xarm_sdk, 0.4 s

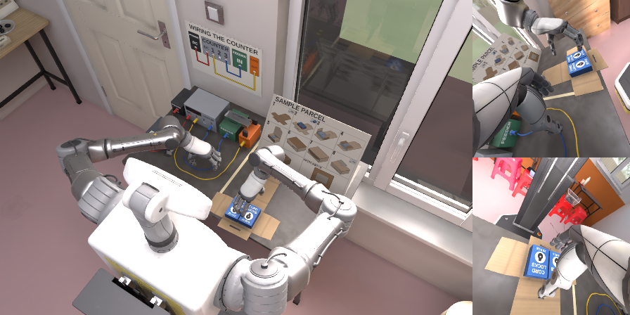R 484 27 88, 3 4 -100, -96 27 -2, 99, tips 9 -7 134, 25 108 136, 7 109 135, -11 109 131. L 521 272 121, 0 -2 -100, -38 93 -2, 72, tips 11 -7 134, 25 -95 136, 6 -95 136, -11 -96 131. Base. Camera -151 -355 1463, 47 33 -82, 52 -85 -4
right.set_servo_cartesian([484.0, 27.1, 88.2, -179.1, 2.9, -105.6])
right.set_gripper_position(812)
right.move_thumb(9.2, -6.8, 133.6)
right.move_index(25.2, 108.3, 136.0)
right.move_middle(6.7, 108.6, 135.4)
right.move_ring(-11.2, 109.3, 131.4)
left.set_servo_cartesian([521.2, 271.8, 121.4, -179.0, -0.2, -157.9])
left.set_gripper_position(590)
left.move_thumb(11.4, -6.7, 134.1)
left.move_index(24.5, -94.8, 135.6)
left.move_middle(6.3, -95.2, 135.7)
left.move_ring(-11.2, -96.0, 131.3)
base.move(0.0, 0.0, 0.0)

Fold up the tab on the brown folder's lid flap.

right.set_servo_cartesian([502.1, 30.5, 96.3, -179.1, 5.4, -121.7])
right.set_gripper_position(814)
right.move_thumb(9.4, -7.4, 133.3)
right.move_middle(6.7, 109.3, 135.4)
right.move_ring(-11.1, 109.6, 131.3)
left.set_servo_cartesian([520.9, 271.4, 121.9, -179.1, -0.2, -157.9])
left.set_gripper_position(593)
left.move_thumb(11.9, -7.2, 134.2)
left.move_index(24.4, -94.0, 135.6)
left.move_middle(5.6, -95.5, 135.6)
left.move_ring(-11.2, -96.5, 131.3)
